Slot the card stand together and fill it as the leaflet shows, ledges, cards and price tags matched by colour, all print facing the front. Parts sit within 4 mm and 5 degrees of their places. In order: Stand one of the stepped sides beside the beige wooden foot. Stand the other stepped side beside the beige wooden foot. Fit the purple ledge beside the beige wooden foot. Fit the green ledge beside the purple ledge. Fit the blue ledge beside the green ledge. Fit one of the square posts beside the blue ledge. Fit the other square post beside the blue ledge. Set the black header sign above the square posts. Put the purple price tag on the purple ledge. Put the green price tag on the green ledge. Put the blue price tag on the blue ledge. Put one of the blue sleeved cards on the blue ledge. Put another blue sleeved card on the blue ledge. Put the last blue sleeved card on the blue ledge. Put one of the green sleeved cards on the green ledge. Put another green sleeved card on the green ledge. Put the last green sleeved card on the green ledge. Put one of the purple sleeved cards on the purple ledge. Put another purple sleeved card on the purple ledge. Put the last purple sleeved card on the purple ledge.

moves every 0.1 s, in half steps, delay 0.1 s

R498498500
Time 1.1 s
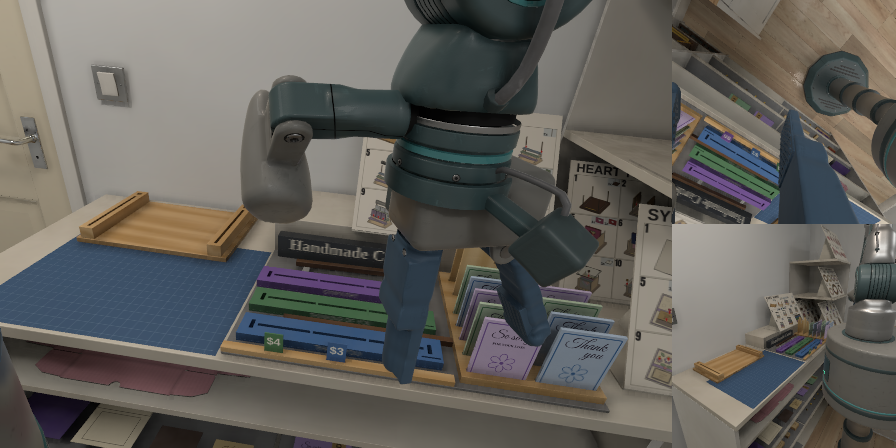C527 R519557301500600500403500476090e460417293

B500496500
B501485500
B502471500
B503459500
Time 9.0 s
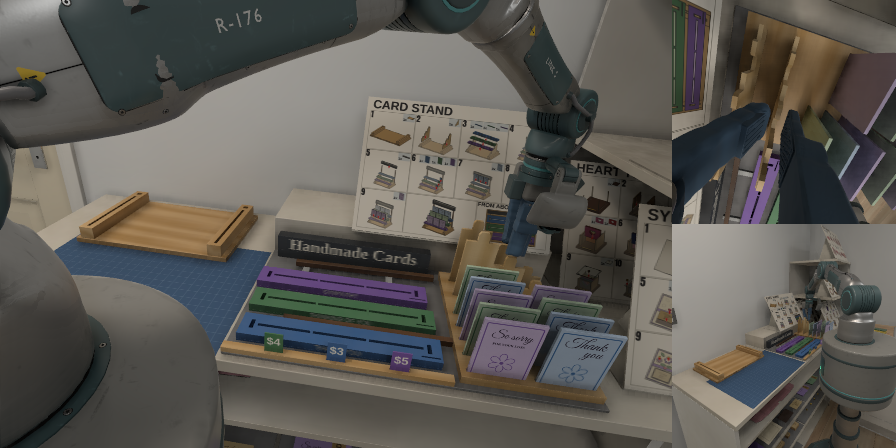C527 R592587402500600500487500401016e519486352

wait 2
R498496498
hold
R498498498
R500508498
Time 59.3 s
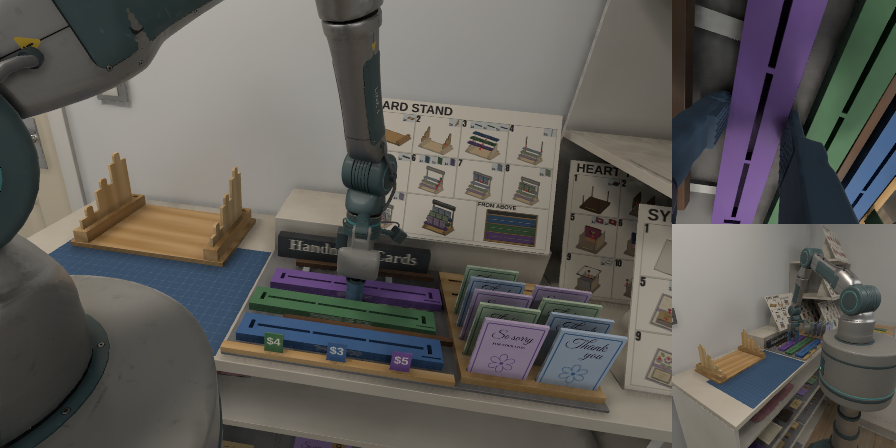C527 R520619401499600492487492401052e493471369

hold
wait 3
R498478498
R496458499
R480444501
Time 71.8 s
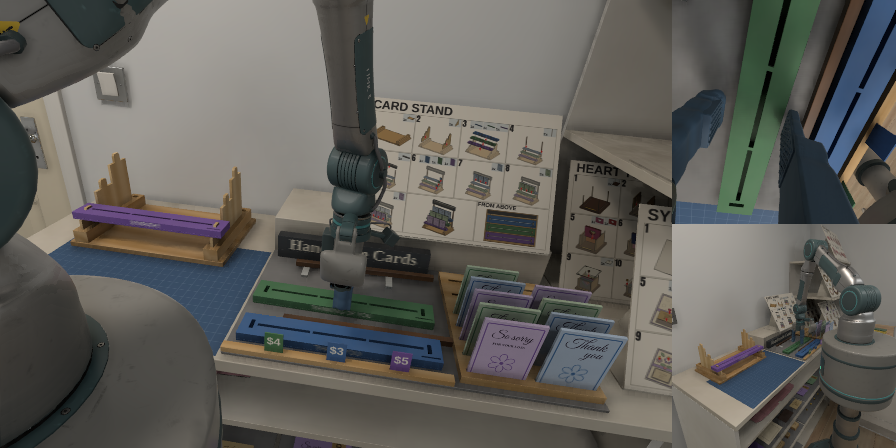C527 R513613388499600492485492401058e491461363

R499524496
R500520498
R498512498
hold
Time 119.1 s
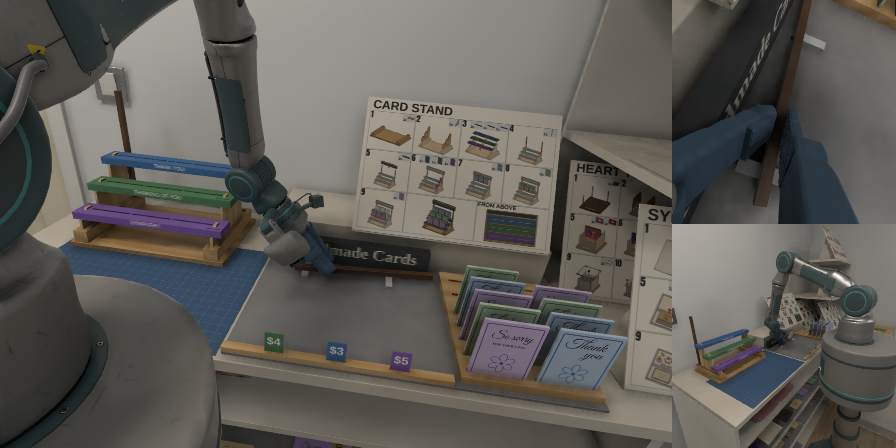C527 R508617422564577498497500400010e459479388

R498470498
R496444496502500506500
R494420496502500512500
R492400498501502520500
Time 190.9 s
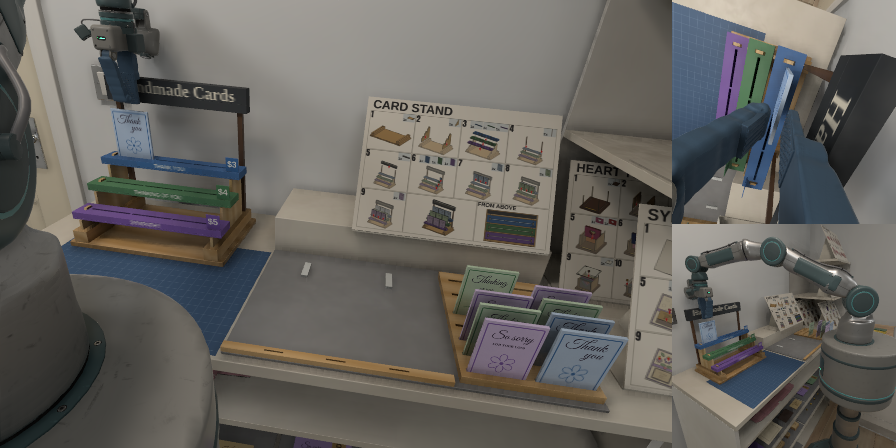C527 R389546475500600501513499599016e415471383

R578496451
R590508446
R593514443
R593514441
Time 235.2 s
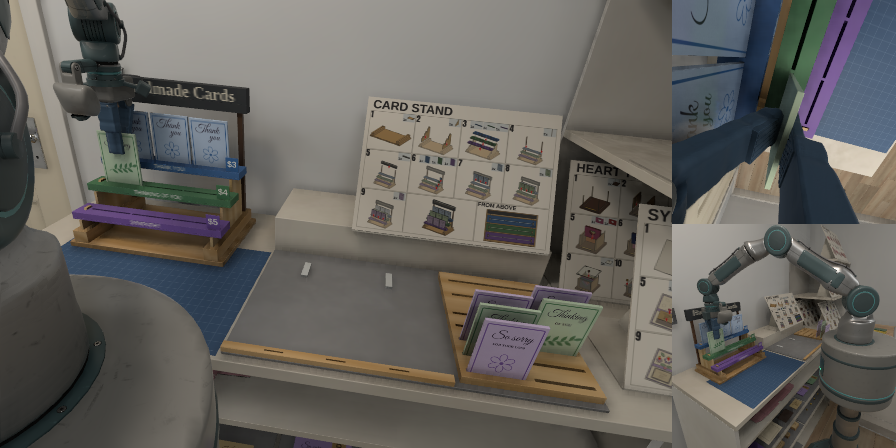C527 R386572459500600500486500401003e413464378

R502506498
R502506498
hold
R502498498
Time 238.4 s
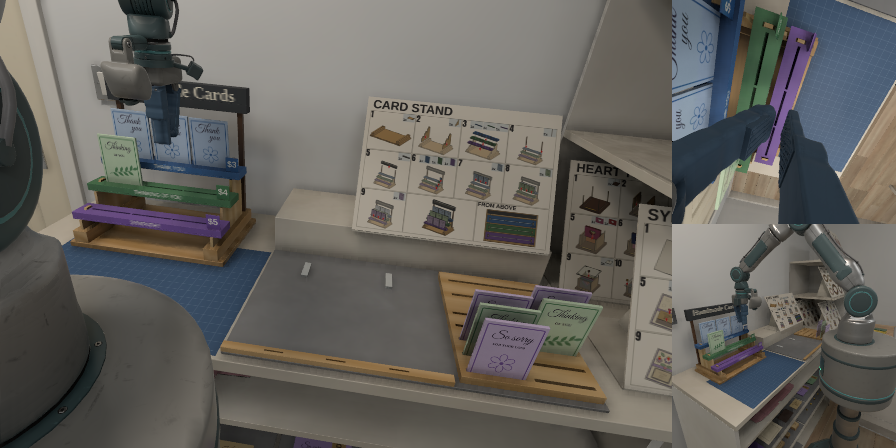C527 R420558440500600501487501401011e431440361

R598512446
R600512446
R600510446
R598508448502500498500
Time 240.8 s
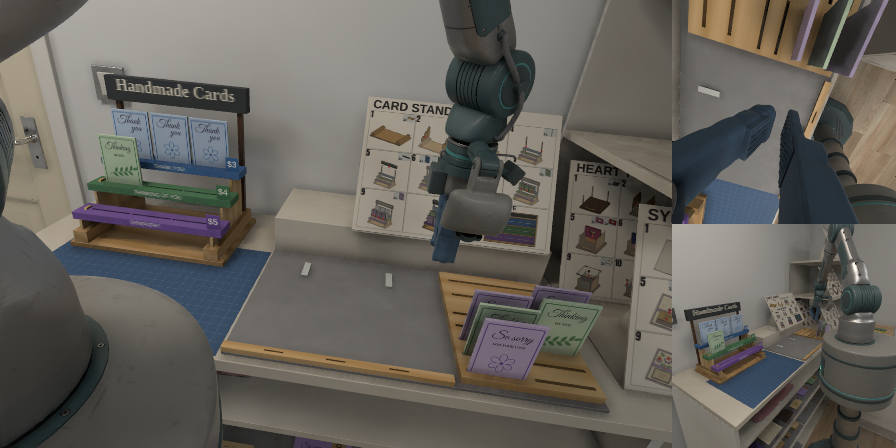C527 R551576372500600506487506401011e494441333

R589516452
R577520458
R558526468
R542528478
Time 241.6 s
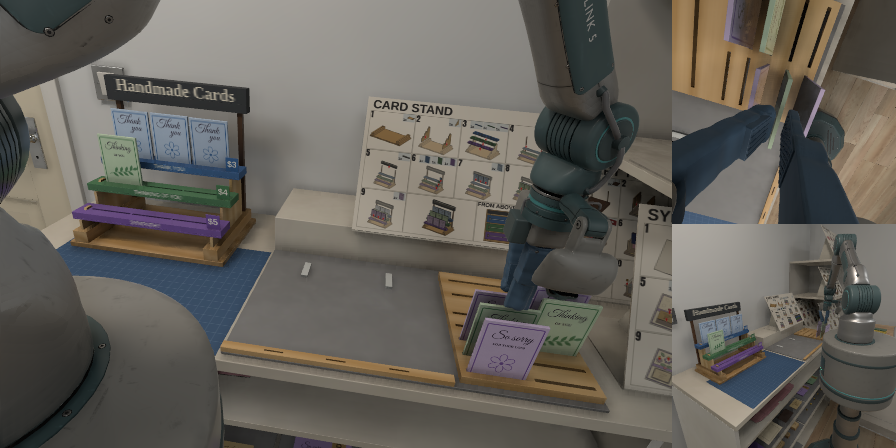C527 R574586361501600506487506401011e511454329

hold
hold
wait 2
R496496499
R496496497
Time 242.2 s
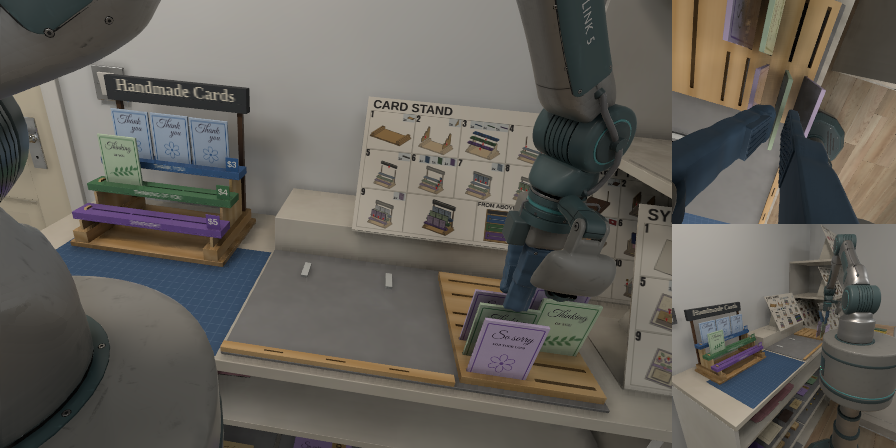C527 R574586361501600506487506401011e511455329

hold
hold
hold
R498506498
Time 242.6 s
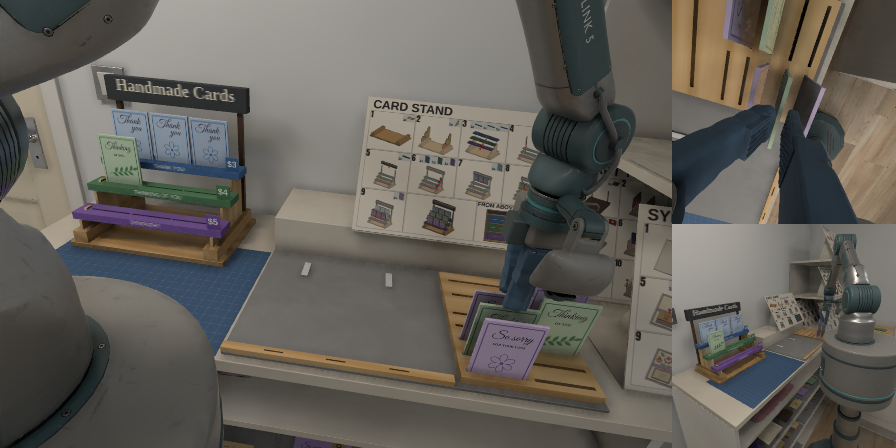C527 R574586361501600506487506401011e511454329

R498518500
R500528500
R500532500
R498528502
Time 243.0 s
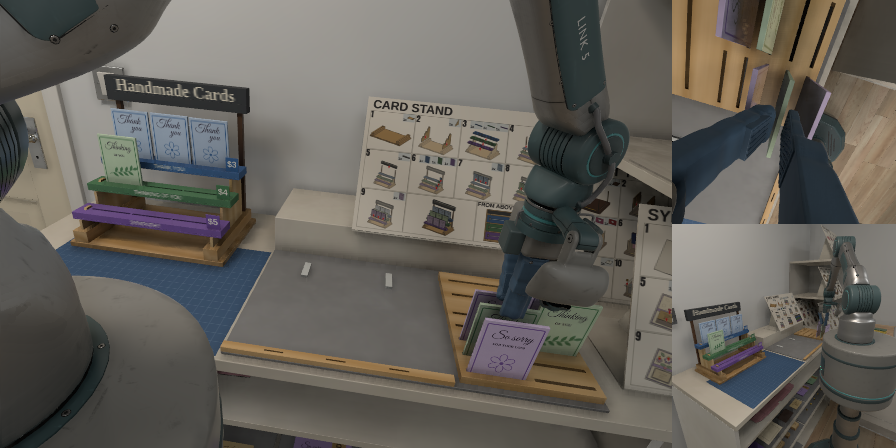C527 R574591361501600506487506401011e513457330

R501518504
hold
hold
R497496496502498500489
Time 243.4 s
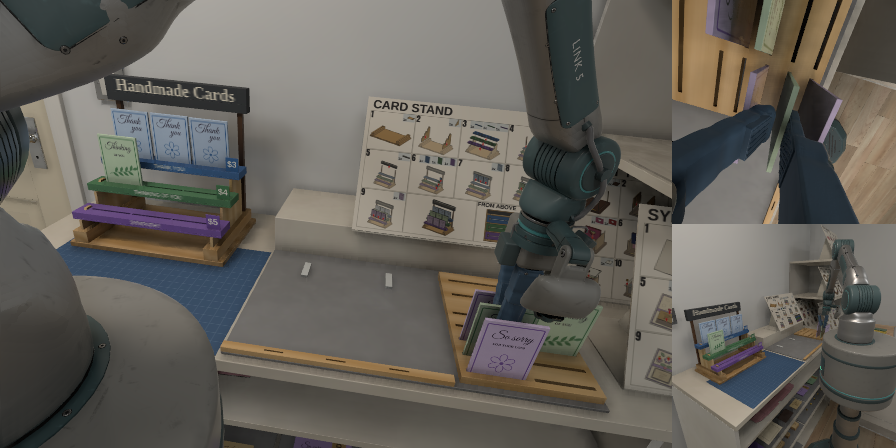C527 R574595362501600506487506401011e515460331

hold
R498498498500500500500
hold
hold
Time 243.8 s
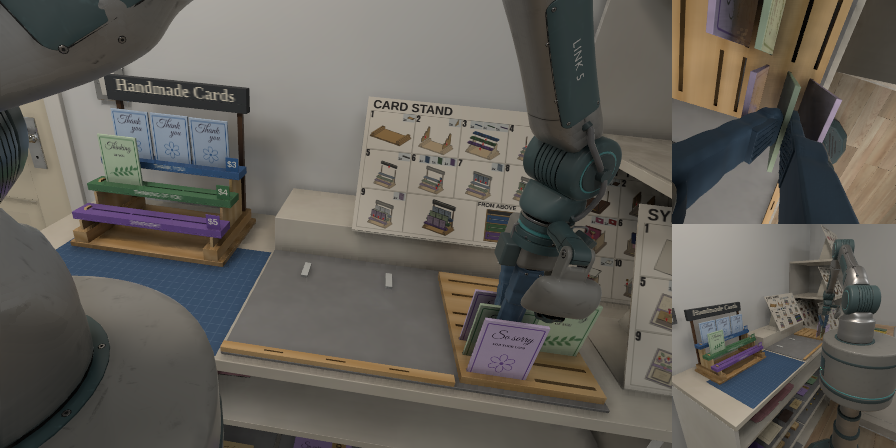C527 R574595362501600506488506401004e515460331

hold
R498486496
R498474496
R497458494
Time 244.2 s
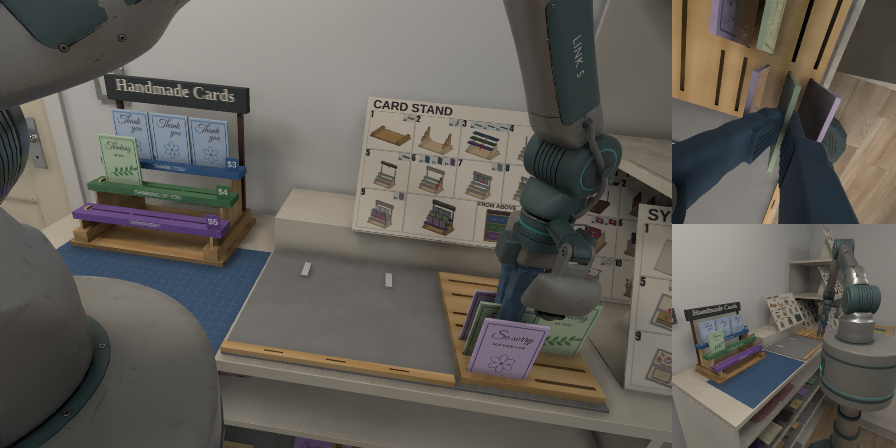C527 R574593362501600506488506401003e514459331

R493448495
R480446501
R459454507
R432464517
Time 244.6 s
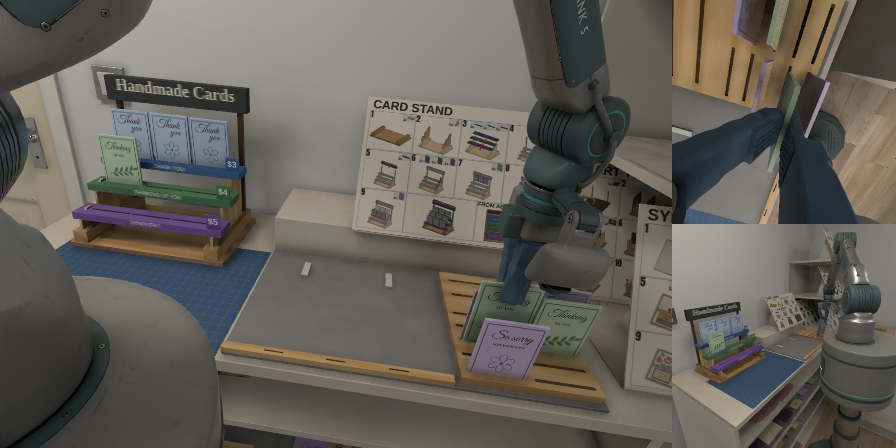C527 R571583362501600506488506401003e509453329

R412472523
R403478527
R399482527498500502500
R399484527
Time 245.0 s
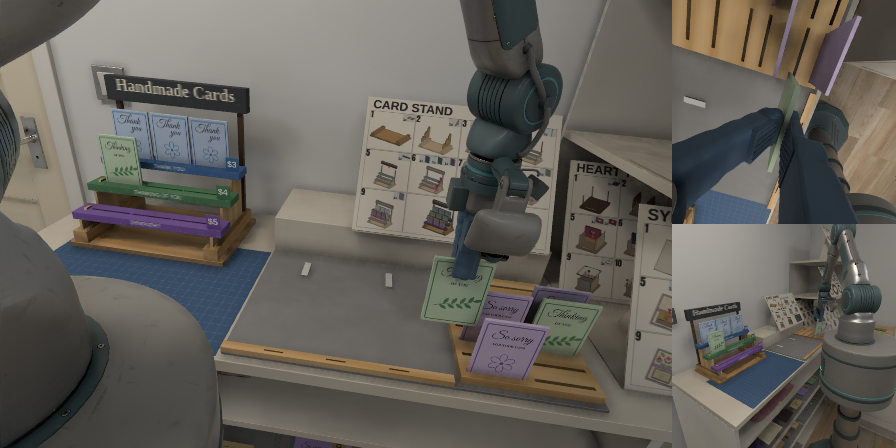C527 R552578368502600506487506401003e498443331

R398484525
R396484525
R395482528500500502500
R395482532
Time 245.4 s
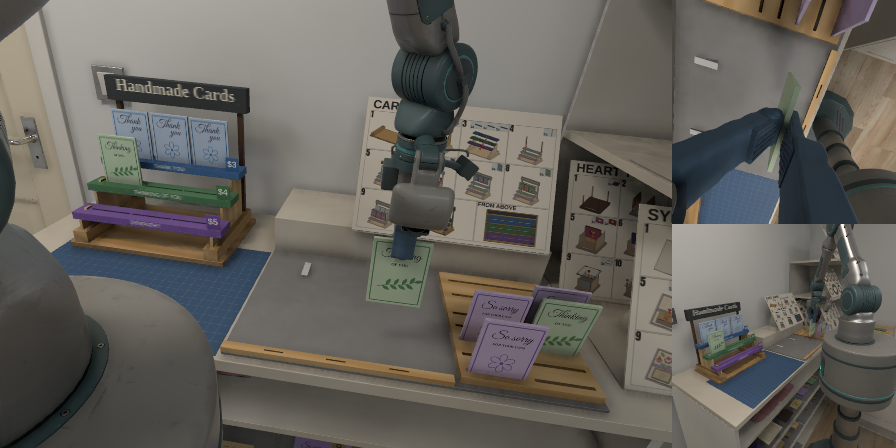C527 R530575374502600505487505401003e485436333

R398484535498500502500
R400484537
R402484541
R405484543500500502500
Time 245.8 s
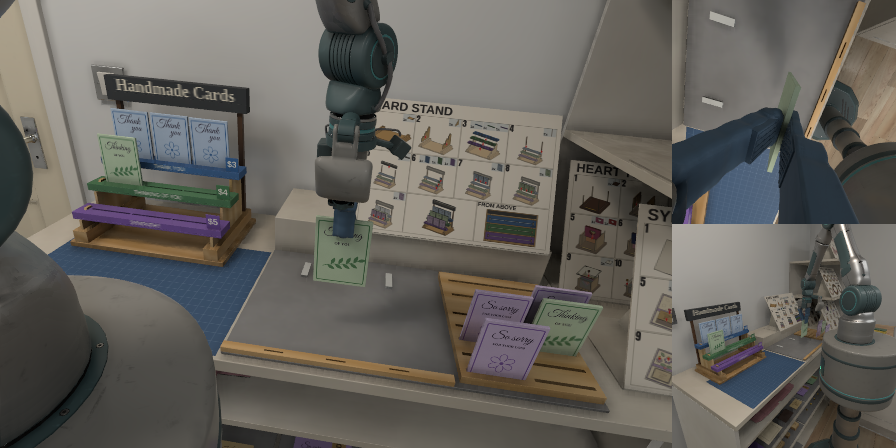C527 R508572382502600503487504401003e472431336

R405484545
R404486551
R404486555498500502500
R406484555
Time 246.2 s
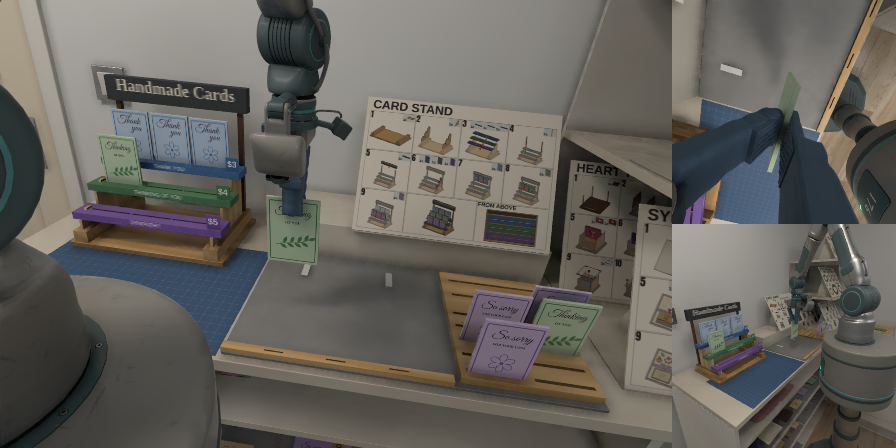C527 R487569393502600503487503401003e462429338

R408484554
R411482558
R413480562500500502500
R414482566
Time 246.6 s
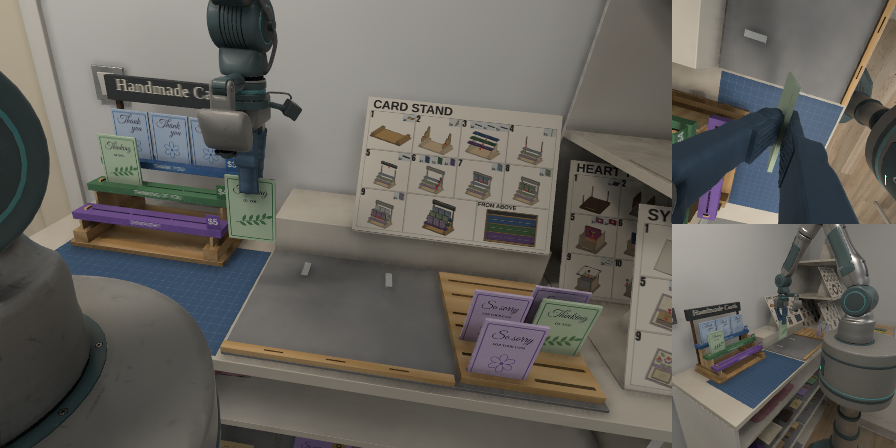C527 R470566404502600502487502401003e452429343

R412484566
R414484570500500502500
R417486572
R419488571498500502500
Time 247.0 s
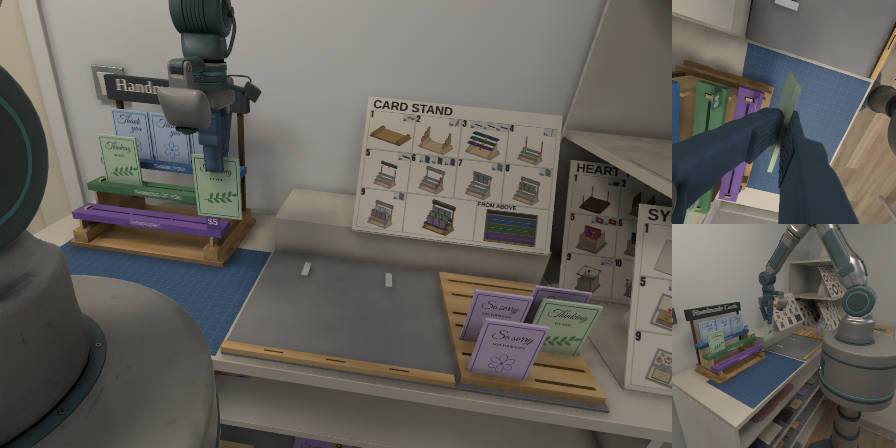C527 R449563420502600501487501401003e444432349

R422488569
R422486567
R422486565
R420488565
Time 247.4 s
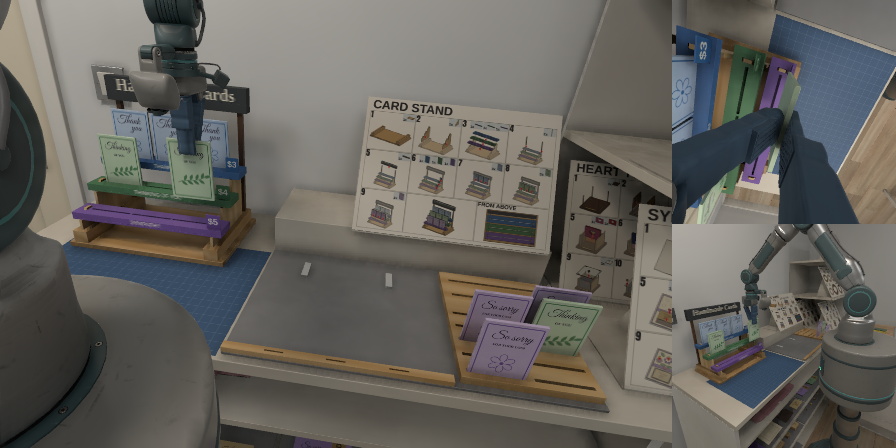C527 R434561434501600499487500401003e437438358

R422488565500500502500
R428492562
R437498555
R451510541
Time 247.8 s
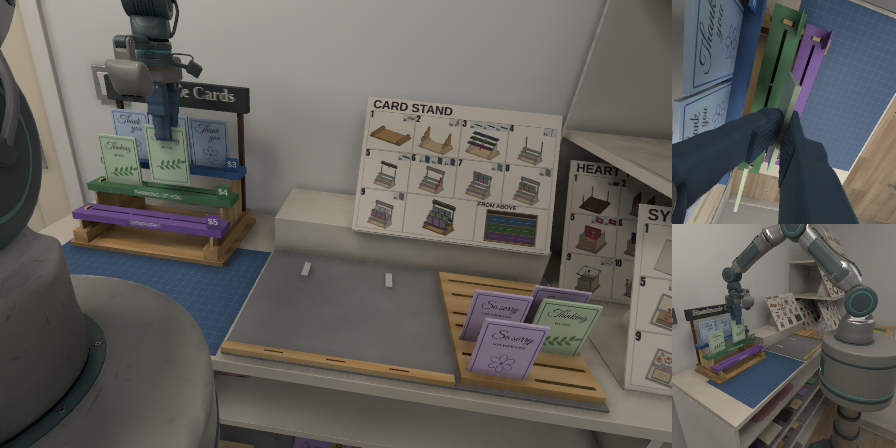C527 R415559450501600499487499401003e429447367

R467518527
R484520514
R496514503
R502506498
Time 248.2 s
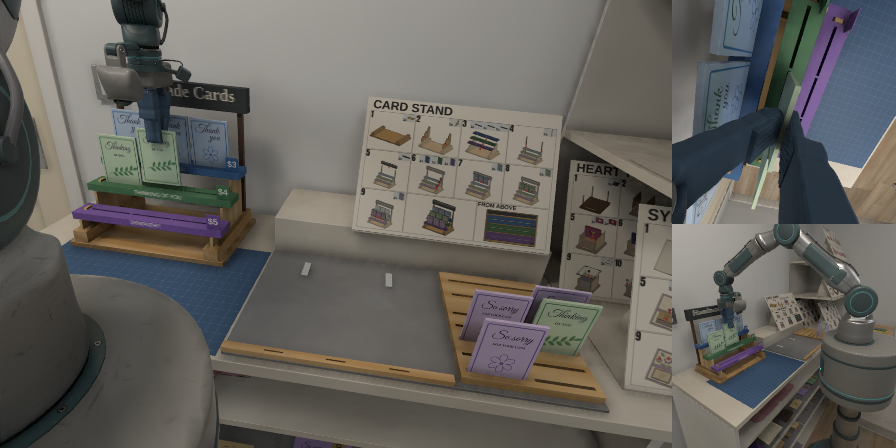C527 R409563456501600499487499401003e425453373

hold
R500498498
hold
hold
R502502498
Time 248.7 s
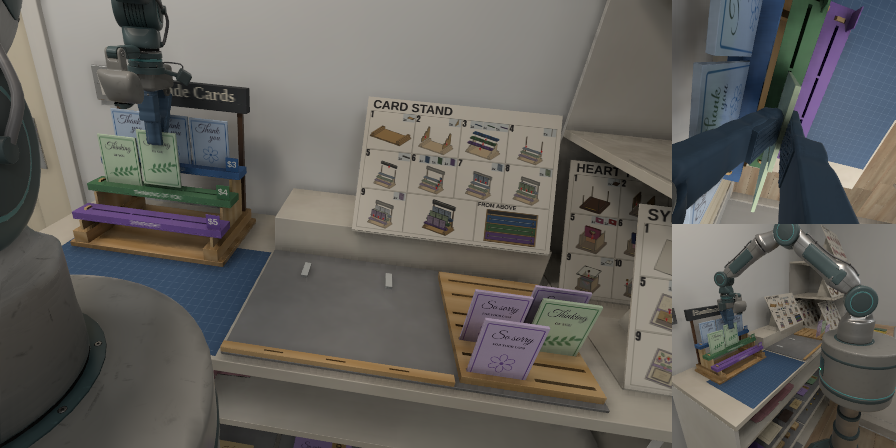C527 R409564456500600499487500401003e425454373

R502506498
R499506496
R499504496
R500504498
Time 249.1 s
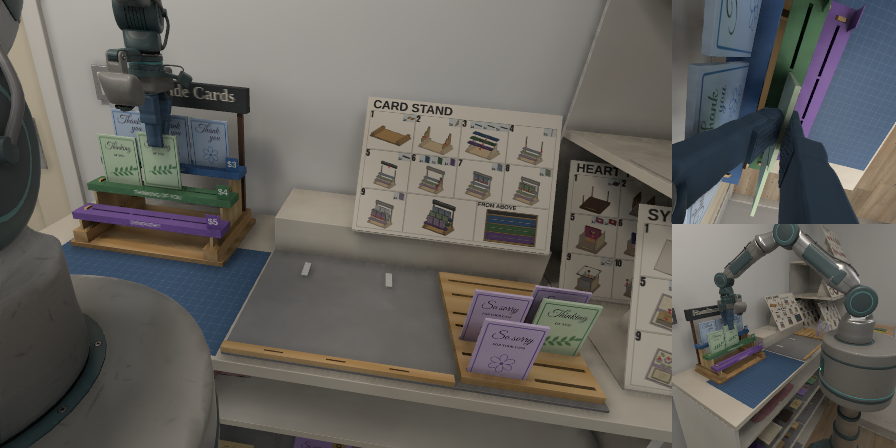C527 R409565456500600499487499401003e425454374

R500504498
R500504498
R499504496
R499504496
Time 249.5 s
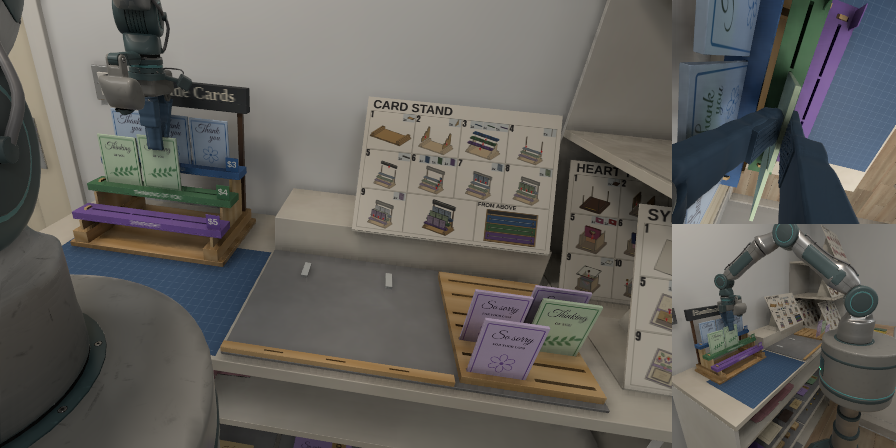C527 R409566456500600499487499401003e425455374

R500504498
R500506498
R500506498
hold
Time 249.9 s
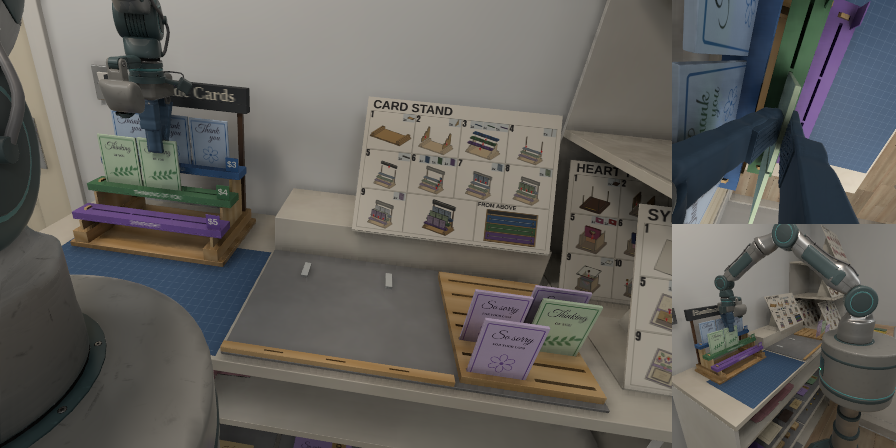C527 R409568456501600499487500401003e425455375

R502498498
hold
hold
R499498496
hold
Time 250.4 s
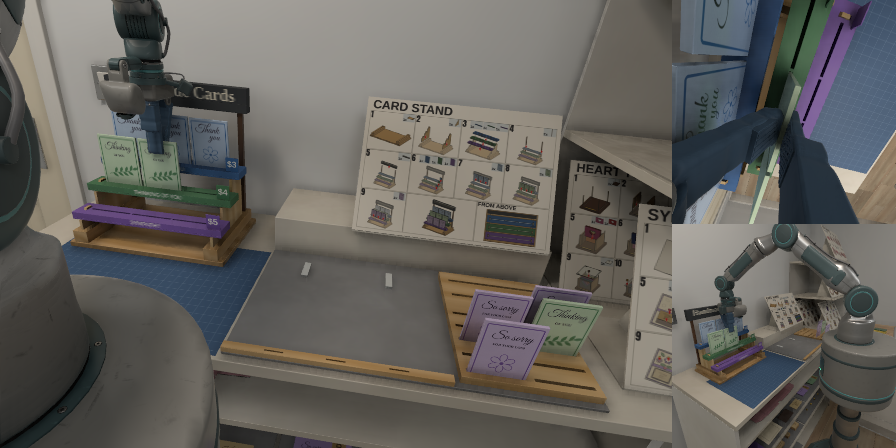C527 R409569456500600499487499401003e425456375

hold
R500498498500500500507
hold
R501498496500500500514
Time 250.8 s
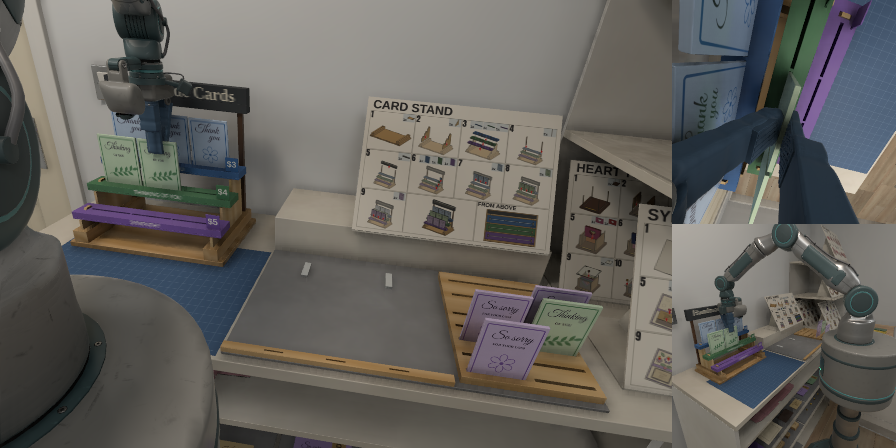C527 R409569456500600500487500401003e425456375

R501498496500500500507
R499498496
R499498494
R499496492
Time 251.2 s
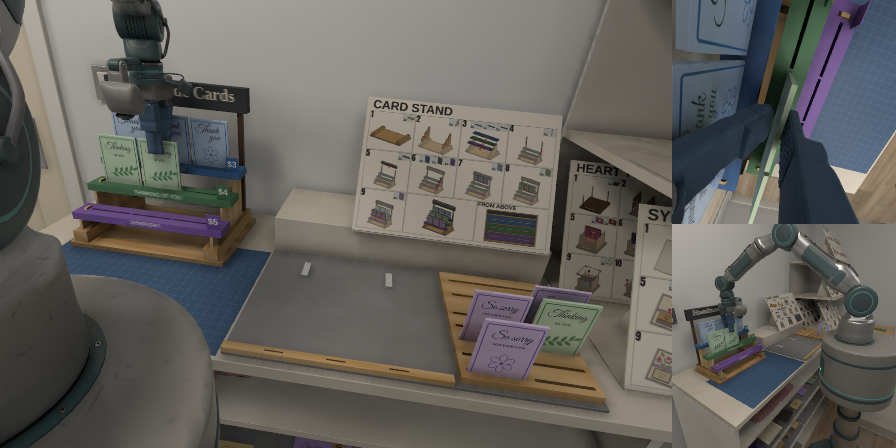C527 R409569455500600499487499401013e425455375

R501484492
R501470494
R499454496
R502444498500500500503
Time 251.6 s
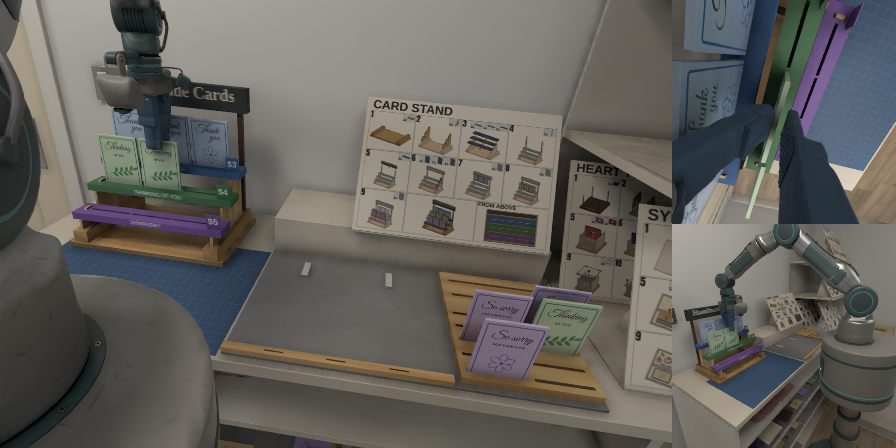C527 R409565454500600499487500401013e425453373

R517448490
R536462479
R564480465500500500496
R587494456
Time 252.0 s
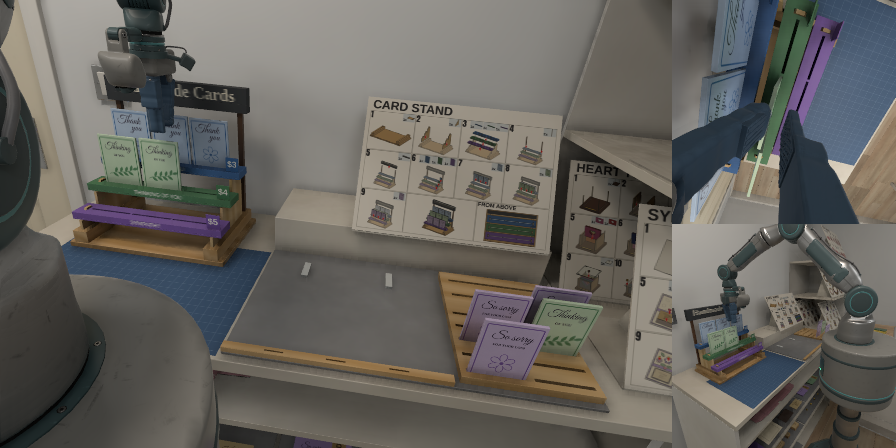C527 R413556453500600500487500401016e427448369

R597504453
R595508453
R593510453
R593512453502500498500
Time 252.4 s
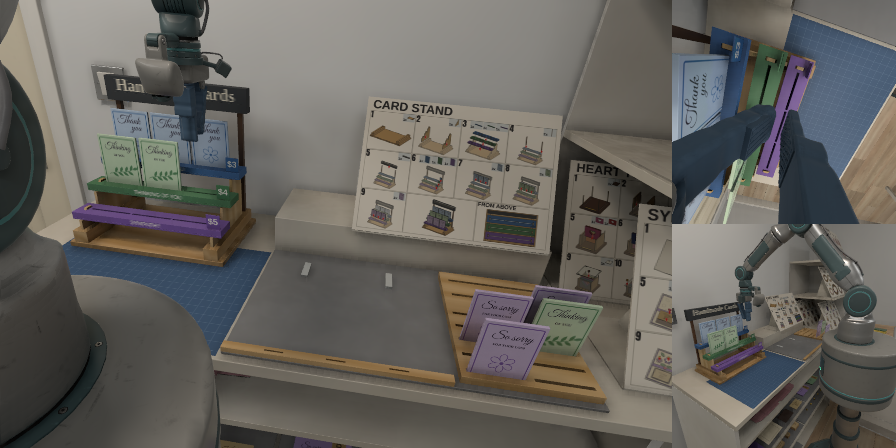C527 R432557443500600500487500401011e437441362

R594512451
R596510451
R596512451
R596512451
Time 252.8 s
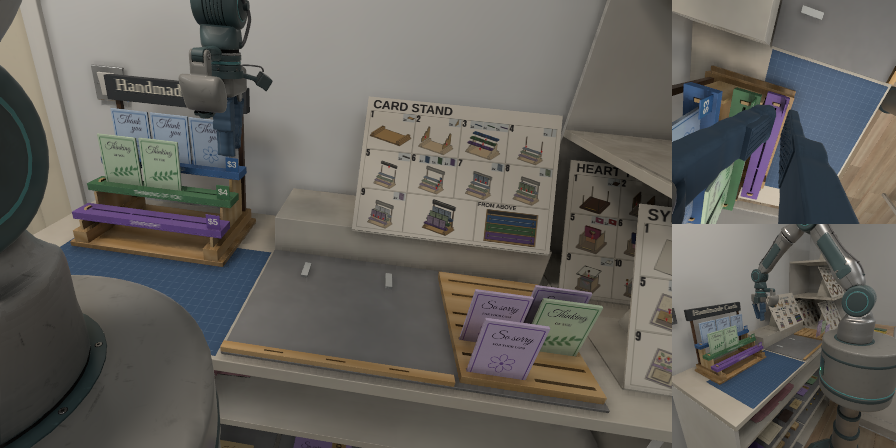C527 R456560432500600501487501401011e446437357

R596512451502500498500
R596512451
R596508451
R595506453
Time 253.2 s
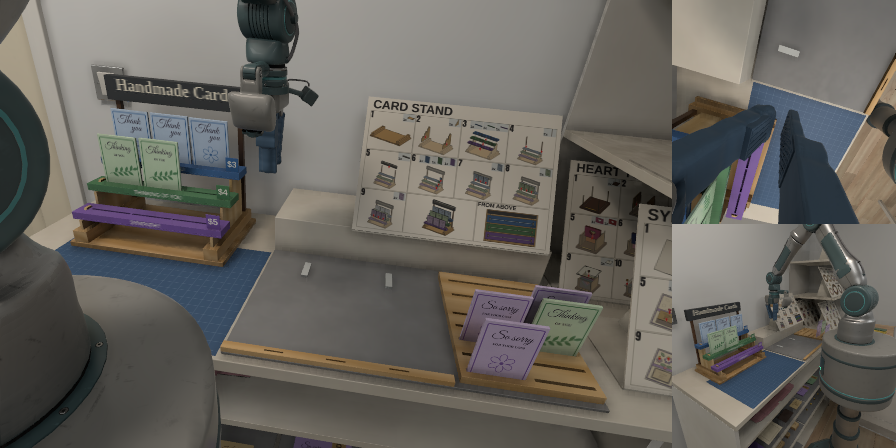C527 R478563421500600502487502401011e455436352

R595508453502500498500
R595510453
R595512451
R595512453
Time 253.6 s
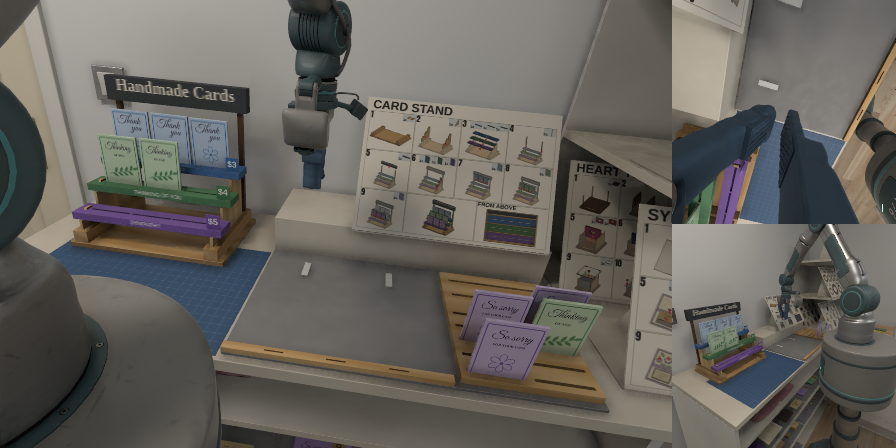C527 R499566412500600503487503401011e465436349

R595510453502500498500
R595510451
R597512451
R599514453
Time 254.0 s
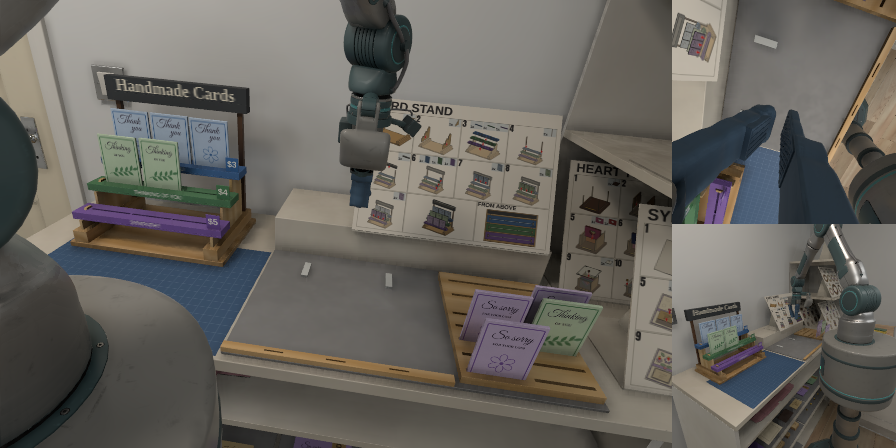C527 R520569402500600504487504401011e476438345

R597514455
R597512455502500498500
R597510451
R596508447
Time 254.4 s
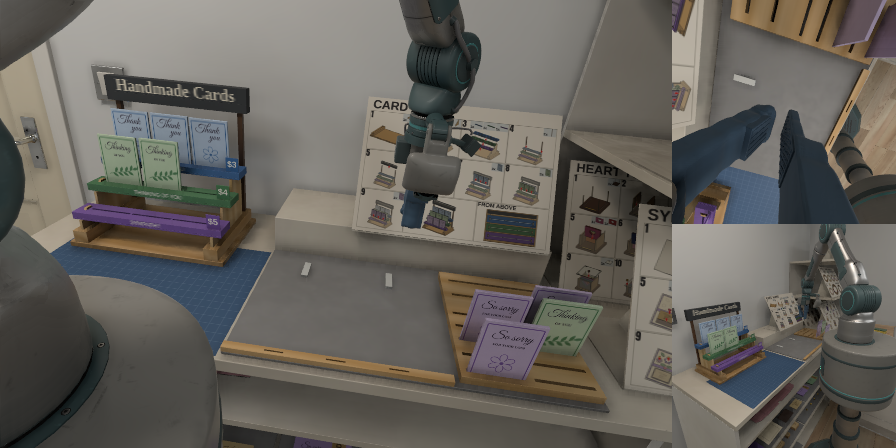C527 R542572392500600505487505401011e488442342

R594508450
R595510452502500498500
R595510454
R597510454
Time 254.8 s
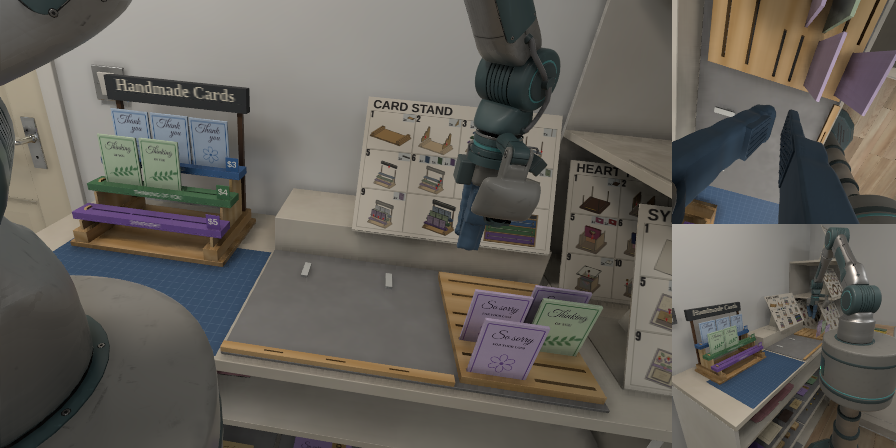C527 R563575381500600506488506401011e500448338

R595510454
R593512454
R586514459502500498500
R576516462
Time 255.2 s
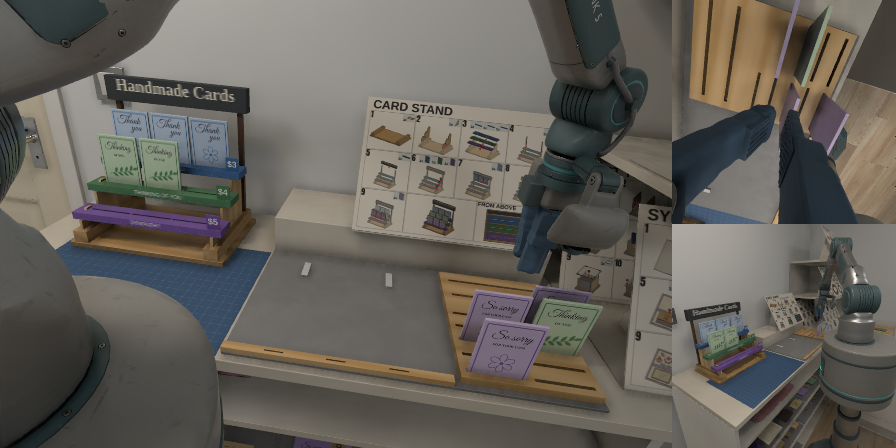C527 R584578372500600506488506401011e512458334

R557522469
R540528479
R519524490
R505518495
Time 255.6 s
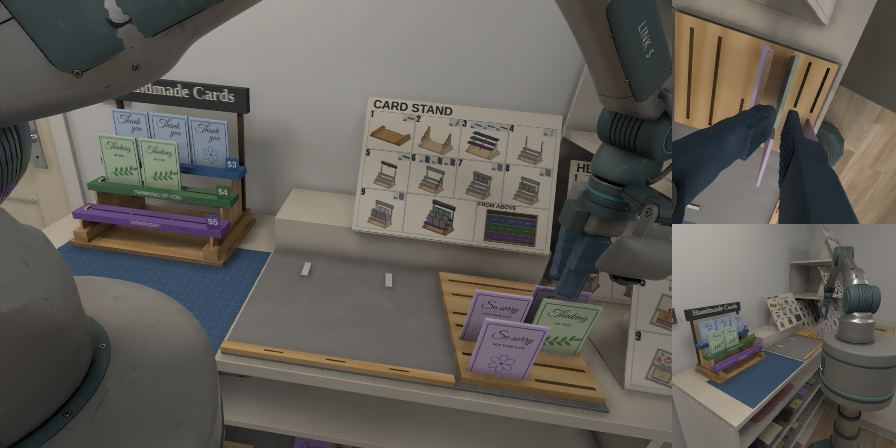C527 R596583367500600506488506401011e520468331

hold
hold
R498498498
hold
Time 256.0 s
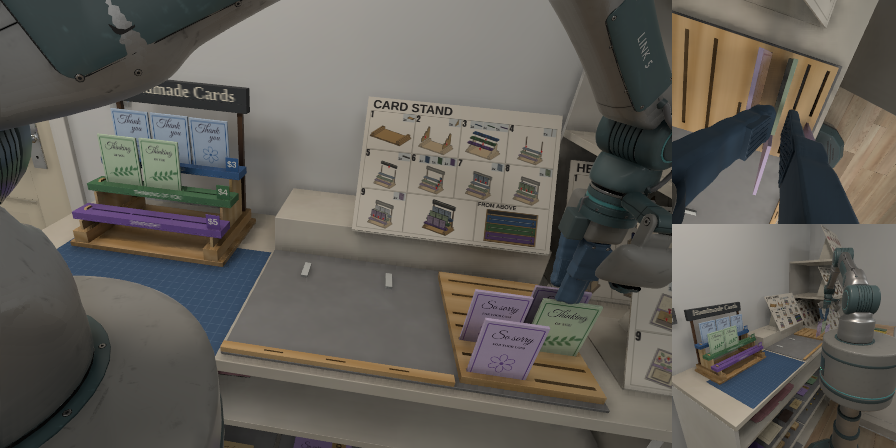C527 R596586366501600506488506401011e521469331

hold
hold
R498508498
R500520498
R500534500
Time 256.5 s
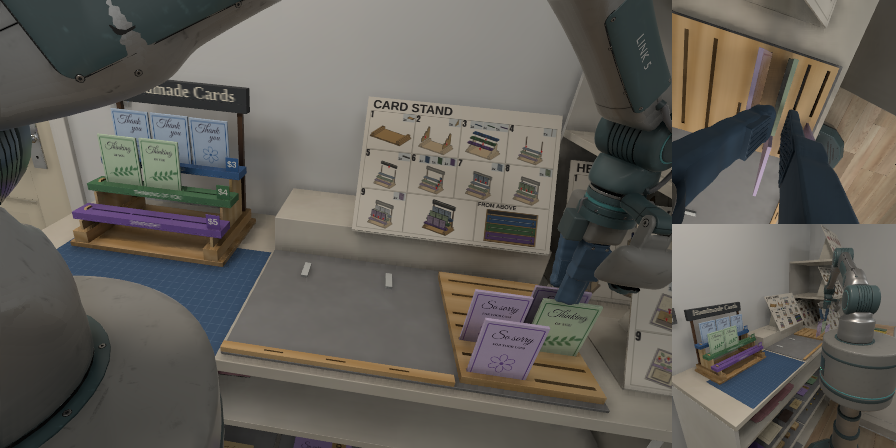C527 R596587366501600506488506401011e522470331

R500538502
R500532502
R500518502
R498508500
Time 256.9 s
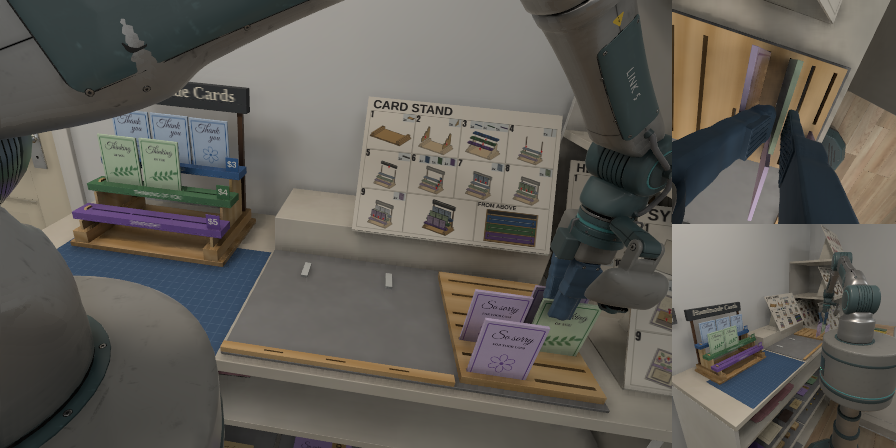C527 R597595367501600506488506401011e524475333

hold
hold
R498496496500500500489
hold
R498496498
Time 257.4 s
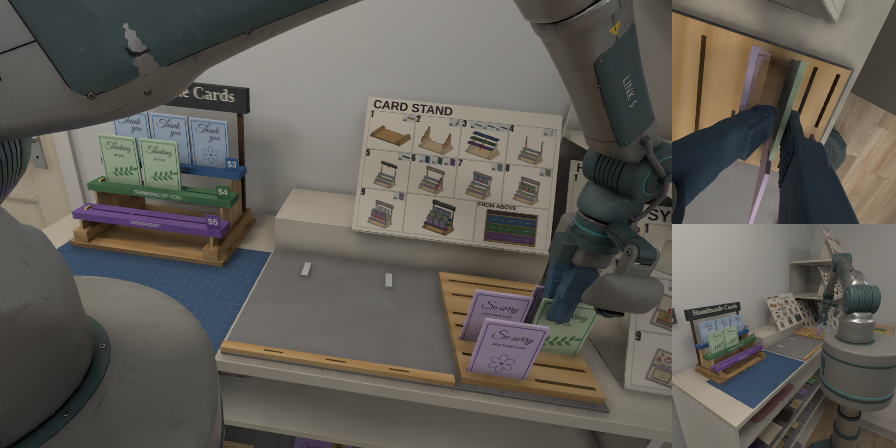C527 R597596367501600506488506401011e524476333

hold
hold
hold
hold
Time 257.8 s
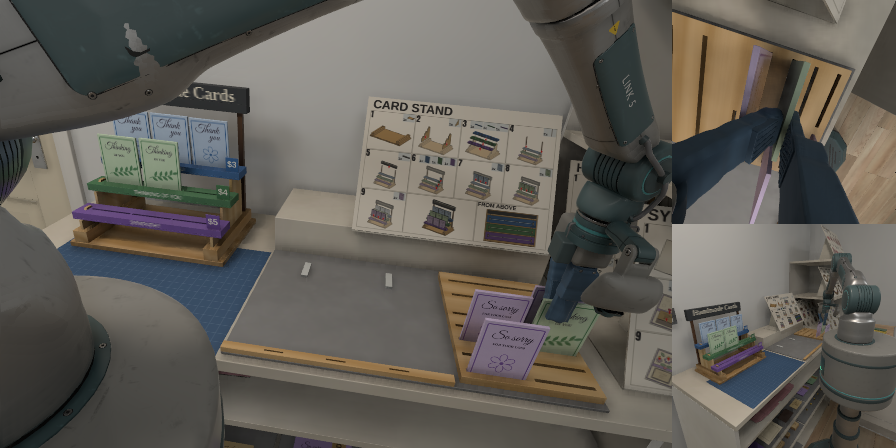C527 R597596368501600506488507401004e524476333

R498498496500500500500
hold
hold
R499486496
